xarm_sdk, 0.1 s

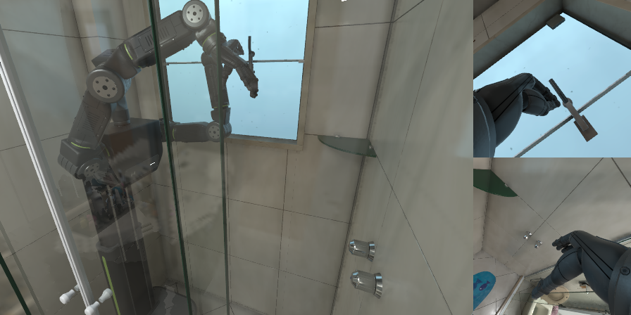R 592 -75 1621, 0 0 -100, 100 0 0, 81, tips 13 -10 103, 18 89 104, 3 89 105, -11 90 102, -24 88 86. L 420 423 1744, 20 91 -36, -8 -35 -93, 0, tips 11 -43 102, 17 -40 104, 3 -43 105, -10 -42 102, -24 -44 92. Camera 826 -668 1685, -35 86 -37, 93 37 -1
right.set_servo_cartesian([591.6, -74.9, 1620.9, 179.9, 0.0, 90.1])
right.set_gripper_position(850)
right.move_thumb(12.5, -10.3, 103.3)
right.move_index(17.8, 89.0, 104.3)
right.move_middle(3.3, 89.5, 105.3)
right.move_ring(-10.6, 89.9, 102.2)
right.move_little(-23.6, 87.8, 85.8)
left.set_servo_cartesian([420.5, 422.5, 1744.3, -111.4, 0.3, -12.4])
left.set_gripper_position(0)
left.move_thumb(10.6, -42.8, 101.8)
left.move_index(17.4, -39.6, 104.5)
left.move_middle(3.1, -43.2, 104.9)
left.move_ring(-10.4, -42.3, 102.3)
left.move_little(-23.5, -43.8, 92.0)

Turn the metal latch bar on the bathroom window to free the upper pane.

right.set_servo_cartesian([591.5, -75.2, 1620.7, 179.9, -0.1, 90.1])
left.set_servo_cartesian([399.5, 424.3, 1780.1, -109.9, 0.1, -10.2])
left.set_gripper_position(4)
left.move_thumb(17.8, -71.5, 81.9)
left.move_index(15.3, -21.0, 93.6)
left.move_middle(4.5, -33.2, 99.7)
left.move_ring(-10.4, -43.0, 102.3)
left.move_little(-23.5, -44.3, 92.1)
